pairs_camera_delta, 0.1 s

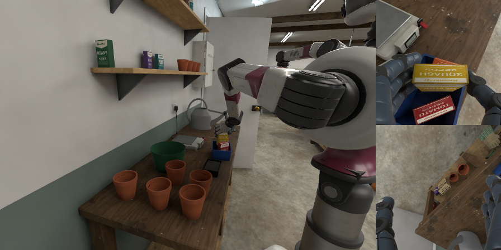R 607 -208 1183, -2 96 27, -90 11 -42, 126, tips 0 -75 145, 23 74 147, 0 74 147, -23 74 147. L 227 51 1154, -12 41 91, 99 -2 14, 64, tips 0 43 145, 23 -32 146, 0 -38 147, -23 -38 147. Camera 1378, 2 -96 -27

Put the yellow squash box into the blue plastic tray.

R: position x=+0 y=+0 z=+0 | L: position x=-1 y=+38 z=+11 rotation rx=+0.2 ry=+0.0 rz=+0.0 grip=-15 thumb thumb_x=+0 thumb_y=-18 thumb_z=-3 index index_x=+0 index_y=+6 index_z=-1 middle middle_x=+0 middle_y=+12 middle_z=-1 ring ring_x=+0 ring_y=+12 ring_z=-1
